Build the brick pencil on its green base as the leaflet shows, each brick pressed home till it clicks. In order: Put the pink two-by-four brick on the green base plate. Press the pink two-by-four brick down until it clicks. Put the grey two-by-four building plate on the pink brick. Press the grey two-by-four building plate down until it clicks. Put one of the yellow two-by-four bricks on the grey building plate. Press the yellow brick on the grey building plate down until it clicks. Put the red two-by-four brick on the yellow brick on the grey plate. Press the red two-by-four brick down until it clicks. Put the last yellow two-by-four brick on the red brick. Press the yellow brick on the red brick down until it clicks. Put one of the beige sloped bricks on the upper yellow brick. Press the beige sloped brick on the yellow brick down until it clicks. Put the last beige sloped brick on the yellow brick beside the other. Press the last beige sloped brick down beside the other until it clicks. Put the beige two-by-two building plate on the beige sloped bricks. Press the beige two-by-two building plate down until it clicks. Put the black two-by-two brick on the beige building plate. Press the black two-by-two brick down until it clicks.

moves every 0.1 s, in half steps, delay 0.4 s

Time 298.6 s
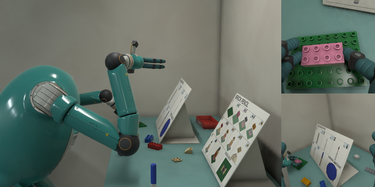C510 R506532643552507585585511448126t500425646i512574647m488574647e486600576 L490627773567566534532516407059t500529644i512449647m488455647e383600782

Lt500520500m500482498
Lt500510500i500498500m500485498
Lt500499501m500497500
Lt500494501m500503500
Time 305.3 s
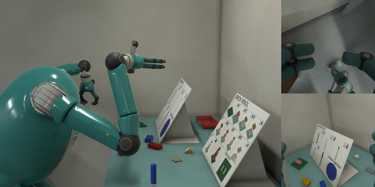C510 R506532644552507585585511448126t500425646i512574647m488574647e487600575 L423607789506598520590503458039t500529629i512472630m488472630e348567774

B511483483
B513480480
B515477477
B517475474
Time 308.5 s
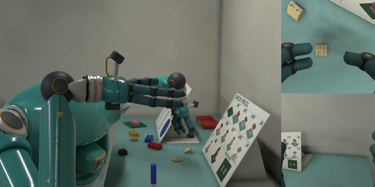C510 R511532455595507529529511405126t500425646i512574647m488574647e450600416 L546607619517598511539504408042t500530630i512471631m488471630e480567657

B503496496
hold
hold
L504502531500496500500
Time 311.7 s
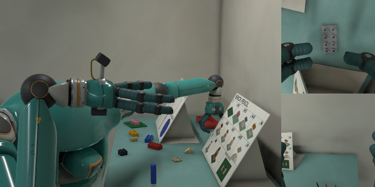C510 R506532444597507525524511404126t500425646i512574647m488574647e445600409 L584620674500600502597500523042t500530630i512471631m488471630e519567637

hold
L495520496
L492540491
L493542493
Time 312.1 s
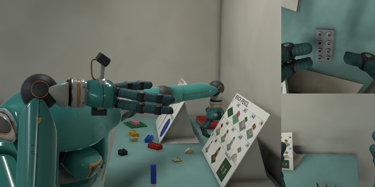C510 R506532444597507525524511404126t500425646i512574647m488574647e445600409 L585625674500600500596500528042t500530630i512471631m488471630e521568636

L498532497
L500524500
L500516500
L500508500
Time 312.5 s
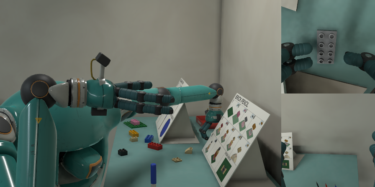C510 R506532444597507525524511404126t500425646i512574647m488574647e445600409 L584631673500600500596500528042t500530630i512471631m488471630e518572637

hold
hold
Lt500494500i500504500m500504500
Li500505500m500505500
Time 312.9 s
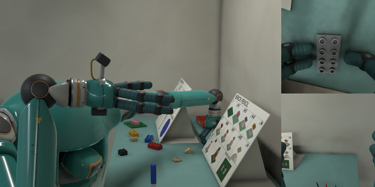C510 R507532444597507525524511404126t500425646i512574647m488574647e445600409 L584635673500600500596500528042t500530630i512471631m488471630e518574636

Lt500495500i500505500m500505500
Lt500497500i500505500m500505500
Li500505500m500505500
Lt500498500i500505500m500505500
Lt500503500i500500499m500502501
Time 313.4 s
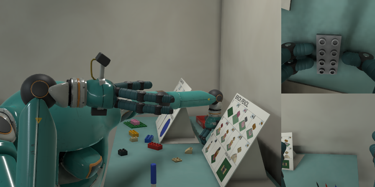C510 R507532444597507525524511404126t500425646i512574647m488574647e445600409 L584635673500600500596500528032t500525630i512475631m488475630e518574636

Lt500500499i500501499m500500499
Lt500497498i500502499m500501499
Lt500495497i500504498m500503498
Lt500498498i500502499m500501499
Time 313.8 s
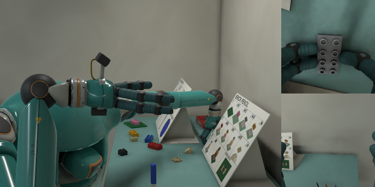C510 R506532444597507525524511404126t500425646i512574647m488574647e445600409 L584635673500600500596500528028t500524630i512479631m488479631e518574637

Lt500497500i500503500m500502500
hold
Li500503500m500502500
L500502500498500501500
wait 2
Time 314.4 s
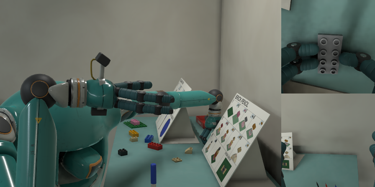C510 R506532444597507525524511404126t500425646i512574647m488574647e445600409 L584635673500600500596500528026t500523629i512480630m488480630e518574636

L500496500
L500486500
L500480500t500497499i500504499m500503500
L497476499e495494503
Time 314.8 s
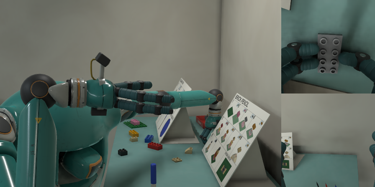C510 R506532444597507525524511404126t500425646i512574647m488574647e445600409 L584635673500600500596500528026t500523629i512480630m488480630e519574636

L492468503504500502500t500495498i500505498m500504499e487490506
L486456505509498503500t500494498i500506498m500505498
L481440503513498505500
L478428503519500507500t500494497
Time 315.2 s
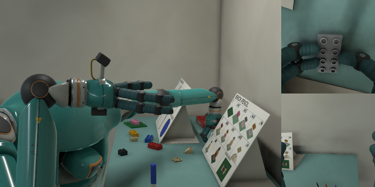C510 R507532444597507525524511404126t500425646i512574647m488574647e445600409 L584631673500600500596500528025t500523630i512481631m488481631e519572637

L480412499524504508500
L485400496527508511500
L497396492528512513500e504448495
L511394488529514512500e515452487
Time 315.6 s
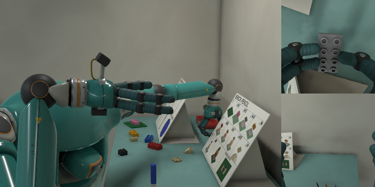C510 R507532444597507525524511404126t500425646i512574647m488574647e445600409 L580618674497599510596500529025t500523630i512481631m488481631e513565640

L522398483528518510500
L532398479526522507500
L540402478523526506500
L546408476522526504500
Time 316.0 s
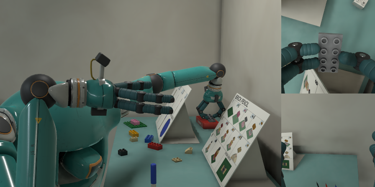C510 R507532444597507525524511404126t500425646i512574647m488574647e445600409 L579595673491595531598502521025t500523630i512481631m488481631e512554640

L551414473520528501500
L550420474519528499500
L548430478516524499500e531490472
L543444481512520497500e529496475
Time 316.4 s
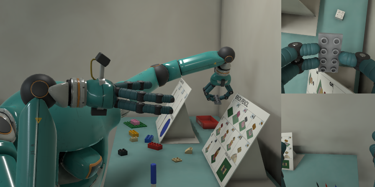C510 R507532444597507525524511404126t500425646i512574647m488574647e445600409 L589571668496586551600504501025t500523630i512481631m488481631e519544635

L527468489508512497500
L508490497
hold
hold
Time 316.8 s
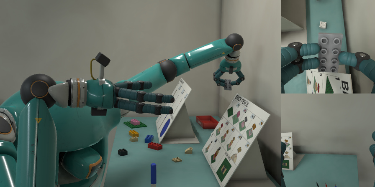C510 R507532444597507525524511404126t500425646i512574647m488574647e445600409 L598558664506581558599503486025t500523630i512481631m488481631e526541629

hold
B497503506
B492509516
B485515527
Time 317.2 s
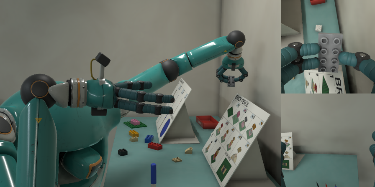C510 R506532444597507525524511404126t500425646i512574647m488574647e445600409 L599556663507580560599503484025t500523630i512481631m488481631e526541628

B480521536
B475526545
B471529552
B468531557
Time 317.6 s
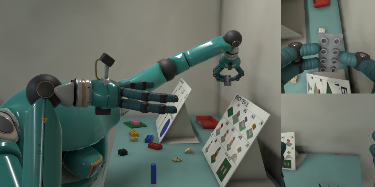C510 R510532452595507529529512405126t500425646i512574647m488574647e450600415 L592556675505580560599503488025t500523630i512481631m488481631e522541637

B467533559
B467533558
B469531556
B472528552
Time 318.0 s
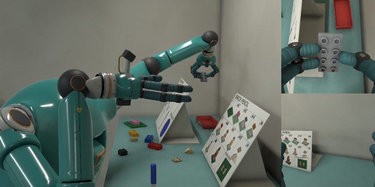C510 R520532488589507546545511411126t500425646i512574647m488574647e465600437 L562557722494580560600503506025t500523630i512481631m488481631e502541667

B475525546
B479521538
B485516528
B491510517
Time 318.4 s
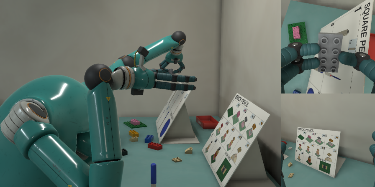C510 R523532519581507558557511419126t500425646i512574647m488574647e478600464 L529557756485580558598503521025t500523630i512481631m488481631e475541697

Li500506496m500504498
hold
hold
hold
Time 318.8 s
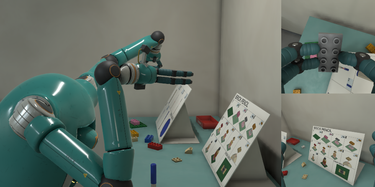C510 R522532538575507565565511424126t500425646i512574647m488574647e483600478 L507557775480580556596503529025t500523630i512481631m488481631e458541711

hold
L482518502488498496500
L464536500476496492500
L458556499471494488500
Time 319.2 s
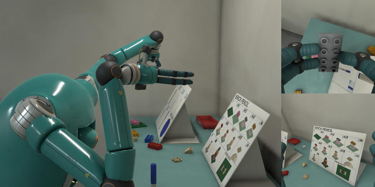C510 R522532537575507565564511424126t500425646i512574647m488574647e483600478 L508556774480580557596503529025t500523630i512481630m488481630e459541711

L462574494469494487500
L467586493471494488500
L472590495472494490500
L477592498473494489500
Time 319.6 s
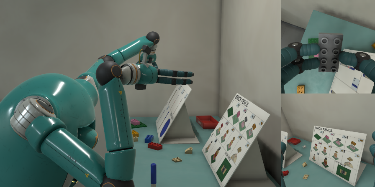C510 R522532537575507565564511424126t500425646i512574647m488574647e483600478 L502564774483588544595502531025t500523630i512481630m488481630e454543712

L477594501475494488500e470530506
L476596504478494488500e472530505
L478594507479494490500
L484592508482496491500
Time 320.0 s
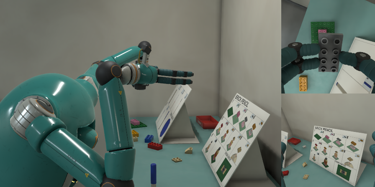C510 R522532537575507565564511424126t500425646i512574647m488574647e483600478 L496584772489596524594502535025t500523630i512481630m488481630e446551715

L487590509484498491500
L488580508487498495500
L490570507489498495500
L494558506
